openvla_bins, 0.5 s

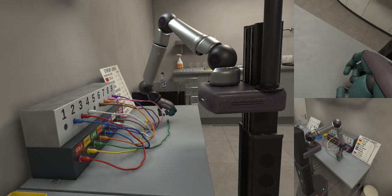R 121 110 1296, 8 88 47, 100 -5 -7, 14, tips 17 26 106, 18 68 108, 6 43 74, -10 40 66, -21 39 60. Base. Camera 416, -7 -97 -21

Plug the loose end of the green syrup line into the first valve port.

127 135 108 128 128 128 40 128 128 128 128 128 128 128 128 128 128 128 128 128 128 128 128 128 128
